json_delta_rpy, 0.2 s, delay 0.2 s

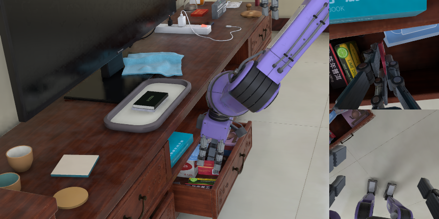R 582 81 489, 0 0 -100, 0 -100 0, 128. L 522 413 82, 14 16 -98, 76 -65 0, 5. Camera -757 1048 924, 85 -33 -41, -39 -92 -8

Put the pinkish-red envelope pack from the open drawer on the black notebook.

{"left": {"position": {"x": -0.9, "y": 0.4, "z": 22.7}, "grip": 0.00}}
